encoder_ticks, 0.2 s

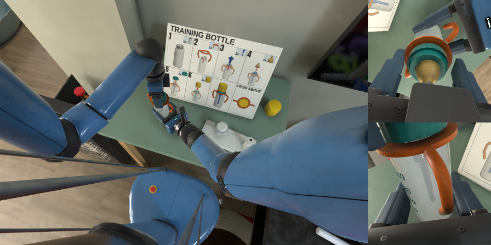R joints -42 2 40 151 -39 19, 366 137 44, 49 85 -21, 87 -50 0, 57. L joints -17 -10 108 0 -99 -52, 365 135 134, 0 0 -100, -93 -35 0, 70. Torso joints 845. Base. Camera 11 -91 764, 40 15 -90, 33 -94 0
1569,2069,2509,3767,1604,2269,57,1851,1937,3279,2044,926,1457,70,845,0,0,2048

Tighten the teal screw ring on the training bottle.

1569,2069,2507,3767,1603,2269,47,1853,1937,3280,2046,926,1739,70,845,0,0,2048
